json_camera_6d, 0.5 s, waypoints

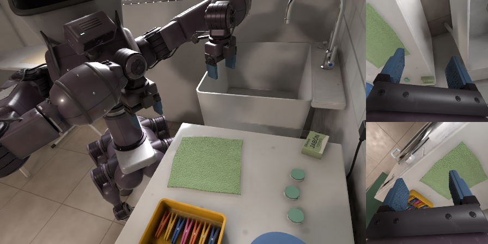R -111 -18 723, 15 76 63, 76 -50 42, 74. L 132 -180 811, 15 75 64, 76 -50 41, 75. Camera 608, -15 -76 -63
{"right": {"position": [-0.111, -0.018, 0.723], "rotation": [-0.636, -0.415, 0.651, 0.757, -0.502, 0.419], "gripper": 0.074}, "left": {"position": [0.132, -0.180, 0.811], "rotation": [-0.628, -0.430, 0.649, 0.764, -0.497, 0.411], "gripper": 0.075}}

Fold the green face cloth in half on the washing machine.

{"right": {"position": [-0.072, 0.011, 0.722], "rotation": [-0.822, -0.251, 0.512, 0.547, -0.598, 0.586], "gripper": 0.064}, "left": {"position": [0.139, -0.074, 0.744], "rotation": [-0.804, -0.280, 0.524, 0.575, -0.587, 0.569], "gripper": 0.066}}
